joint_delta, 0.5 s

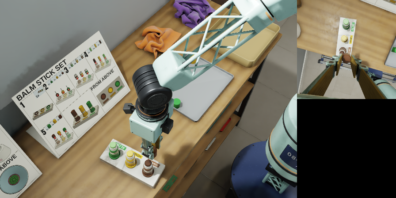R joints 36 26 105 -1 50 46, 597 -421 180, -2 0 -100, -99 -15 2, 32. Torso joints 60. Camera 1027 -110 1194, -47 -35 -81, -61 79 1

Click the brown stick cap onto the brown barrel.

R493526503509461500468
